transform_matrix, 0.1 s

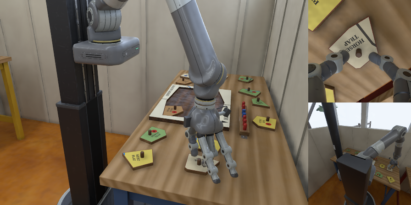R 527 -304 46, 0 0 -100, 66 -75 0, 36, tips 0 -32 176, 30 124 157, 0 28 177, -30 123 158. Base. Camera 578 -990 517, -27 88 -39, 96 29 1
matrix: 0.755 0.656 0.004 0.527 0.656 -0.755 0.001 -0.304 0.003 0.002 -1.000 0.046; gripper: 0.036; thumb: 0.000 -0.032 0.176; index: 0.030 0.124 0.157; middle: 0.000 0.028 0.177; ring: -0.030 0.123 0.158
base: 0.000 0.000 0.000

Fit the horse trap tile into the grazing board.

matrix: 0.755 0.656 0.005 0.527 0.656 -0.755 0.000 -0.304 0.004 0.004 -1.000 0.041; gripper: 0.027; thumb: 0.000 -0.027 0.176; index: 0.030 0.125 0.158; middle: 0.000 0.024 0.178; ring: -0.030 0.124 0.156
